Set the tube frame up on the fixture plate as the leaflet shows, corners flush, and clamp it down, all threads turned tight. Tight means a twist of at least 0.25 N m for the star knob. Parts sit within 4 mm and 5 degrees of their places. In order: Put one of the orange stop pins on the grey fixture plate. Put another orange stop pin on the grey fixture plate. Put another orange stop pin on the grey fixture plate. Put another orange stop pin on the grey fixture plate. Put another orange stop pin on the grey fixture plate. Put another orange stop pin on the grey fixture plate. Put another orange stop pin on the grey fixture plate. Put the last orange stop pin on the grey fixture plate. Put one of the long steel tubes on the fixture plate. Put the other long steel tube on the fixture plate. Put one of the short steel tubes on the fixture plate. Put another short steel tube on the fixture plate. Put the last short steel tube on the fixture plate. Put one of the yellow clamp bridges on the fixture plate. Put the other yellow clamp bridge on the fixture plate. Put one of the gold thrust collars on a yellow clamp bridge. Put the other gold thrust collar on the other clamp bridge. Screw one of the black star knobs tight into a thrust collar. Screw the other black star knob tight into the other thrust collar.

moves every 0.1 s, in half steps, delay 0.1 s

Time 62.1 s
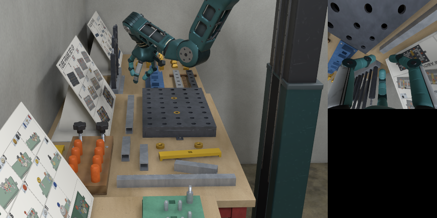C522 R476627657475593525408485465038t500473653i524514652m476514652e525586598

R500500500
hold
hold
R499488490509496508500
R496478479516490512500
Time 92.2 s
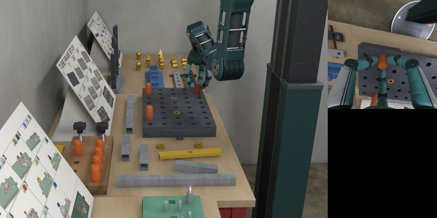C522 R536636661499600501471501404026t500479651i518511651m481511652e552594583

R480450475500494500500t500497501
R465464453500488500500
R461482443498486499500
R463494447498486499500
R456498439500484500500
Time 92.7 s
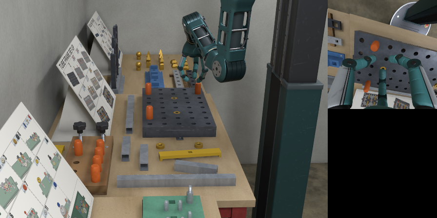C522 R530626654499600502477501403037t500473653i523513652m477513652e553594580

R445500426500480500500
R435500408500474500500
R430502396498468499500
R429500389497464501500
R432500388497462501500
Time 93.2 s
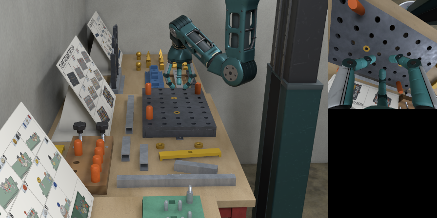C522 R514626630500600502501502400037t500473653i523513652m477513652e559594572

R432500388497460501500
R433502387497460501500
R434502385497460501500
R437502384497460501500
R439500383497462501500
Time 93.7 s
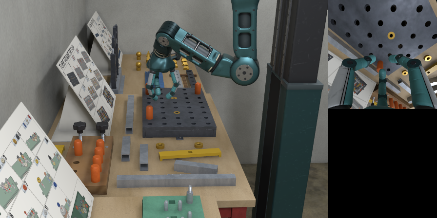C522 R497626601500600502536502407037t500473653i523513652m477513652e564593575

R439500383497466501500
R440500382497468501500
R441500380497470501500
R444500379498474499500
R447500378498478499500
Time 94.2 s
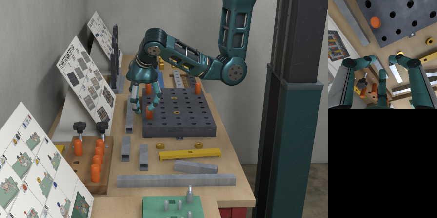C522 R482626570499600502561502421037t500473653i523513652m477513652e553594576

R448500377496482500500
R450500376497484501500
R452500377498486499500
R455500376498486499500
R457500377497488501500
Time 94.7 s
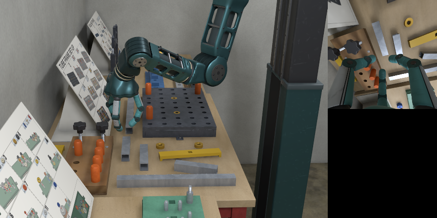C522 R469626538500600501573501431037t500473653i523513652m477513652e535591563

R459498376497490501500
R461498377497492501500
R466498385497492501500
R474500407499494502500
R480502429499496502500
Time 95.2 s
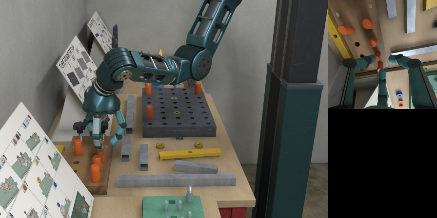C522 R460626507500600500578500438037t500473653i523513652m477513652e521580544

R485510448500496500500
R489516459498496499500
R493512475
hold
hold
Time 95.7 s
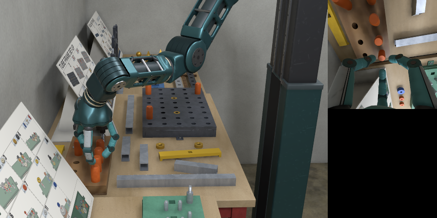C522 R457629496500600501580500440037t500473653i523513652m477513652e515572534

hold
hold
R500502500
R498512499
R497530501
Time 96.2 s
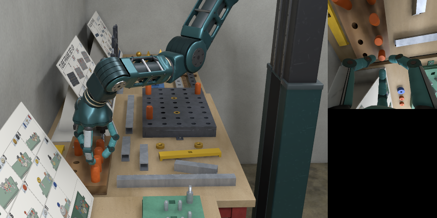C522 R457629496500600500580500440037t500473653i523513652m477513652e515572534

R497544501
R499546502
R500534500
R500518500
hold
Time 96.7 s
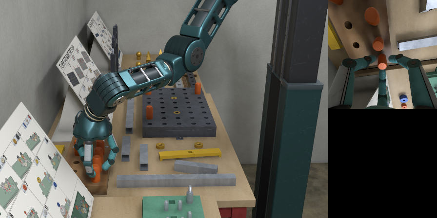C522 R456639496500600500580500440037t500473653i523513652m477513652e515571533

hold
hold
Rt500506500i496498501m504498501
Rt500511500i491495501m509495501
Rt500511500i491495500m510494500
Rt500505498i493496497m507496497
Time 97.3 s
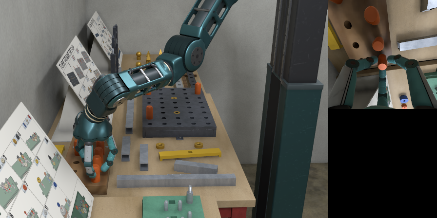C522 R456639496500600500580500440029t500478653i520511653m480512653e514571533

R500496500t500511495i486492492m514492492
R500490500t500517490i479488486m521488486
R500468500t500518491i479488487m521488487
R504450505t500517491i478487486m522487486
R521446521t500517491
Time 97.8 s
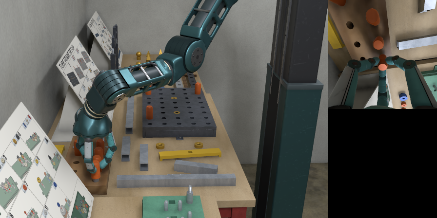C522 R456635496500600500580500440018t500484652i515509652m484509652e515571534

R539458540
R546476549500498500500
R543488547
R544496552
R550500562
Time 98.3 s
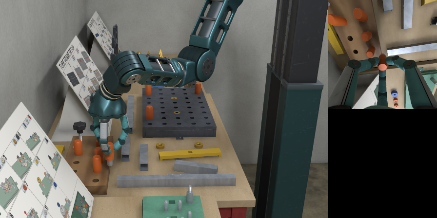C522 R466627506500600500580500440018t500484652i515509652m485509652e523581543

R558502585
R560500605
R554498620500506500500
R543498623500514500500
R533498624503520499500
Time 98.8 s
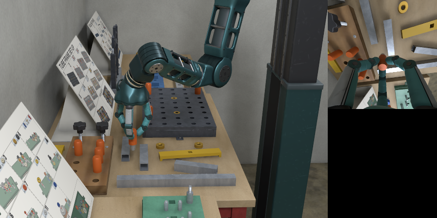C522 R479628528500600499579500439018t500484652i515509652m485509652e538591561

R524500626503524499500
R515500625501532498500
R508498624500536500500
R502498607502534501500
R500500582502528501500
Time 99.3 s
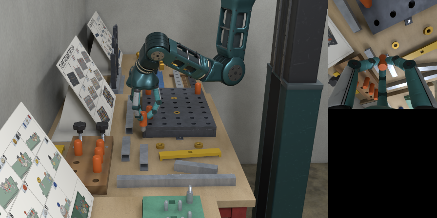C522 R485627564500600499560499420018t500484652i515509652m485509652e551594575

R498500545503516499500
hold
hold
R498498499
B499500500
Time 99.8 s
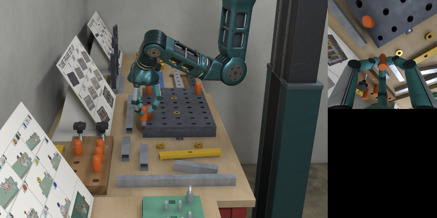C522 R485628572500600500552500414018t500484652i515509652m485509652e552594576

B492500500
B479500500
B463500504
B450499509
B442499510
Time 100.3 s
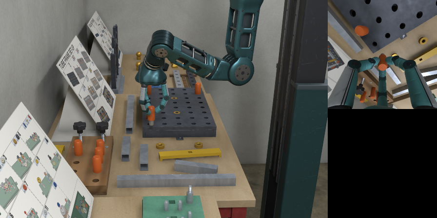C522 R494628574501600500551500414018t500484652i515509652m485509652e560594576

B439498508
B441498507
B447498505
B458498502
B472498502
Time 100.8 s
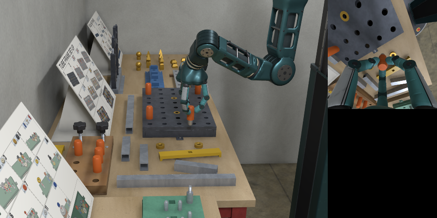C522 R525627573500600500552500414018t500484652i515509652m485509652e590594577

B487498500
hold
hold
hold
hold
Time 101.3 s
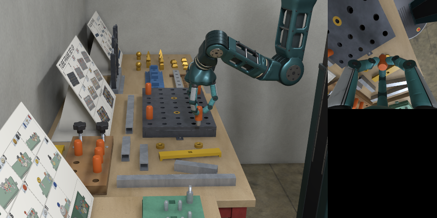C522 R529628573500600500552500415018t500484652i515509652m485509652e597594577

hold
hold
hold
hold
R505488519500506500500 B500500500
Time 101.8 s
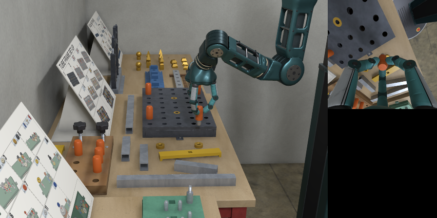C522 R530627574500600500552500414018t500484652i515509652m485509652e597594577

R513476537500514500500
R520478550500518500500
R522490558500520500500
R528498577500526500500
R530506593500532500500
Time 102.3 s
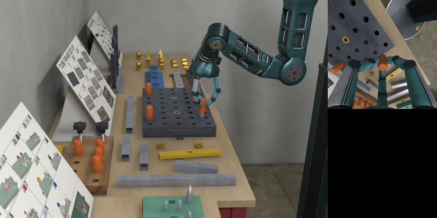C522 R534624585500600500540500408018t500484652i515509652m485509652e599594578

R526522576500528500500
R518536549500520500500
R508528523
R503510506503504499500
hold
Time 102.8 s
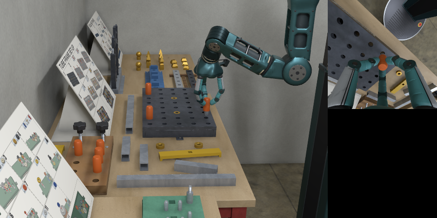C522 R539630599500600499522499403018t500484652i515509652m485509652e605594578

hold
R500512500502500501500
R502526501
R503534502502500501500
R500532500
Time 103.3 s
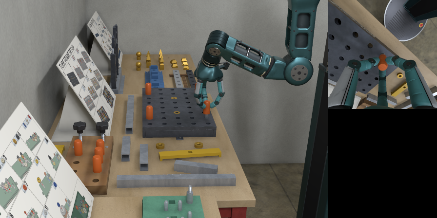C522 R539633599500600501522501402018t500484652i515509652m485509652e606594578

R500520500
hold
hold
R500502500t500514493i484490491m516490491
Rt500505498i494496497m506496497
Rt500499500i501500500m499500500
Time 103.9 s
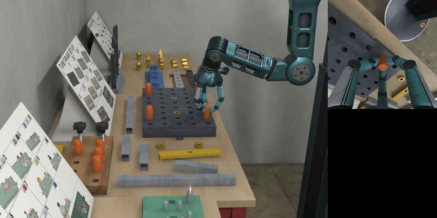C522 R539637599500600501522501402018t500484652i515509652m484509652e607594578

R500500500t500499500
R500498500t500498500i501501500m499501500
R500492500t500498500i502501500m498501500
R500472500t500494500i505503500m495503500
R497454496500498500500t500493500i506503500m494503500
R480452478500490500500t500494500
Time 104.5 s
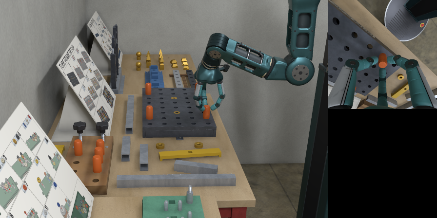C522 R539633599500600501522501402029t500478652i520511652m480512652e607594578

R463462459500482500500
R457478453500482500500
R460492457498484499500
R457500453498486499500
R449500444498484499500
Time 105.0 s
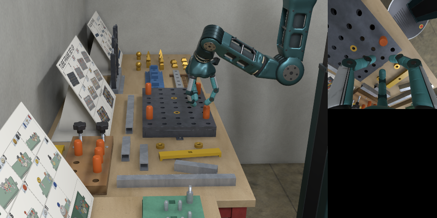C522 R530626589500600501535501406037t500473652i523513652m476514652e598594578

R434500429500484500500
R423500416500484500500
R418500408497486501500
R417500407497488501500
R417500410497490501500
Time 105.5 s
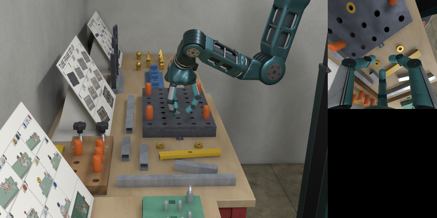C522 R512626569500600501547501412037t500473652i523513652m476514652e581592573

R423498416499490502500
R438500431499492502500
R455502449
R478502474498498499500
R493500492
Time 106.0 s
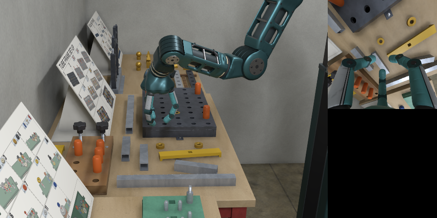C522 R496627551500600501553501415037t500473652i523513652m476514652e564585562

hold
R501500503
hold
hold
B504500500
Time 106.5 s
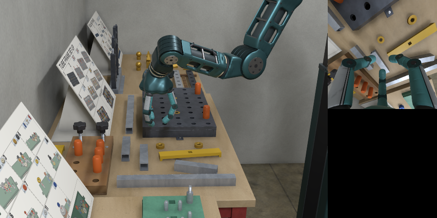C522 R495627551500600500553500415037t500473652i523513652m476514652e563584562

B517500500
B533500501
R491504500500500500500 B546500502
R487508499 B551500502
B547500502
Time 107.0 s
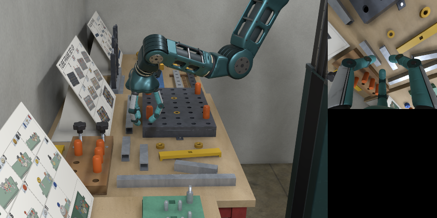C522 R481626550499600500553500415037t500473652i523513652m476514652e552584562

B535500502
B517500502
hold
hold
hold
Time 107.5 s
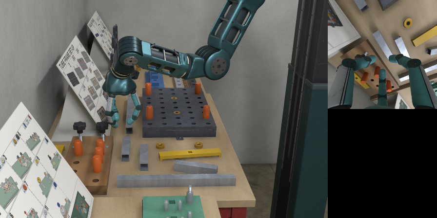C522 R468627549500600500554500416037t500473652i523513652m476514652e537584561

hold
hold
hold
hold
hold
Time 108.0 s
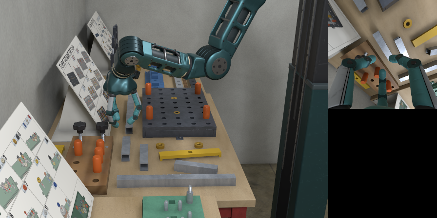C522 R469627549500600500553500416037t500473652i523513652m476514652e537584561

R492488489
R480482478500498500500
R471486470
R469494469
R466498463
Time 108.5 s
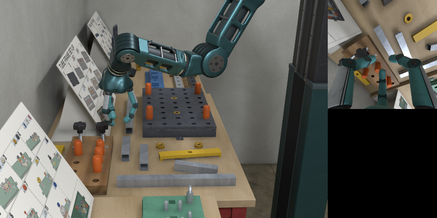C522 R466624546500600500554500416037t500473652i523513652m476514652e534582558

R464498457
R465500460
R468504466
R476518473
R483528481
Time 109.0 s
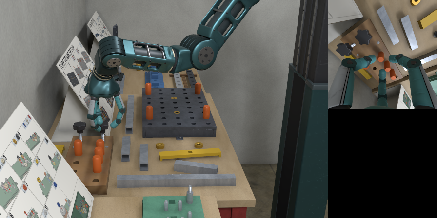C522 R457625535500600500554500416037t500473652i523513652m476514652e525574552

R491522491
hold
hold
hold
R499520502
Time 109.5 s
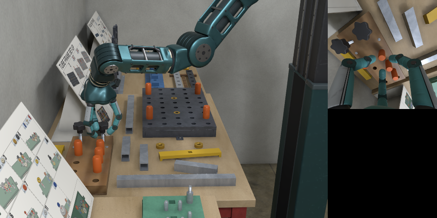C522 R455628533500600500554500416037t500473652i523513652m476514652e523572550

R497542501
R497550501
R500542500
R500526500
hold
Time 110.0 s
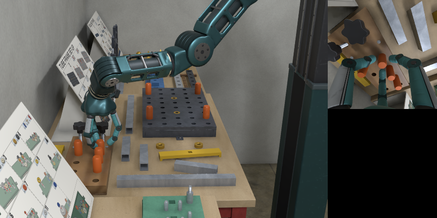C522 R455638534500600500554500416037t500473652i523513652m476514652e522571550

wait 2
Rt500502500i498499500m502499500
R500502500t500507500i493496500m507496500
Rt500511500i490494500m510494500
R500498500t500501500i498499499m502499499
R500496500t500507497i490494495m510494495
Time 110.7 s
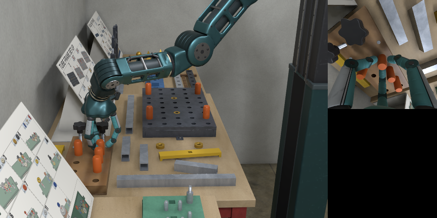C522 R455639533500600500554500416025t500480652i518510652m482511652e522571549

R500490500t500513493i483490490m517490490
R500470500t500518491i478487486m523487486
R503446504i479488487m521488487
R523436524
R546442544500498500500
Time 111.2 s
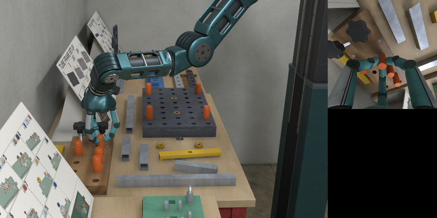C522 R455633534500600500554500416018t500482651i515508651m485509651e523572550

R560462557500496500500
R562482558500494500500
R553494553
R547498547501496498500
R553500557501494498500
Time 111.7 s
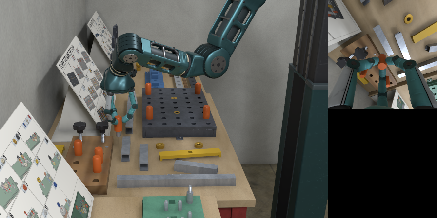C522 R468624547499600500557500418018t500482651i515508651m485509651e536584559

R566500574501492498500
R575500590500494500500
R577498600500494500500
R572498605
R567500606
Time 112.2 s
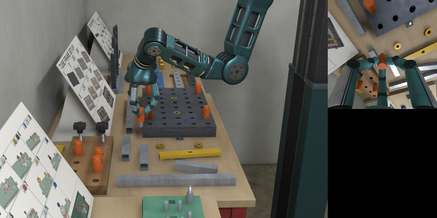C522 R485625567500600500561500421018t500482651i515508651m485509651e554592571

R560500609501504498500
R556500612501508498500
R551500613502512501500
R547500616502514501500
R544498618503516499500
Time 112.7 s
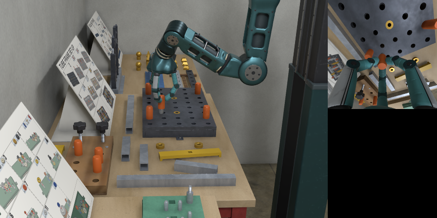C522 R500625595500600499558499419018t500482651i515508651m485509651e571594577

R537498617503518499500
R527500602503516499500
R520500582500514500500
R515502571500512500500
R514506565503512499500
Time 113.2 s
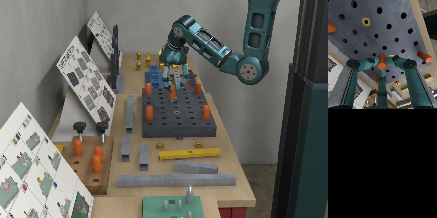C522 R509625623500600499546499411018t500482651i515508651m485509651e571594578

R511518554503510499500
R511528543502508501500
R507522525
R502508508500502500500
hold
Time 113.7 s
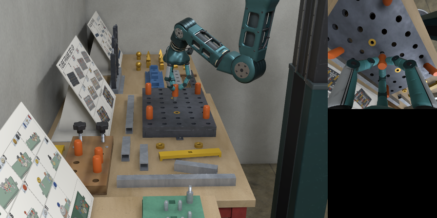C522 R512629635499600500539500408018t500482651i515508651m485509651e569594581

R499498497
hold
hold
R501512498503500499500
R499526497504500500500
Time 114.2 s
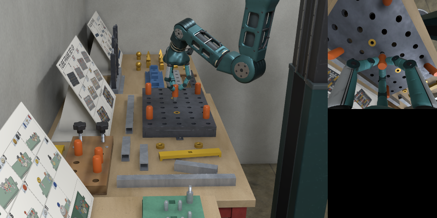C522 R512630635500600500539500408018t500482651i515508651m485509651e568594581

R499534497
R500530500
R500518500
R500506500
hold
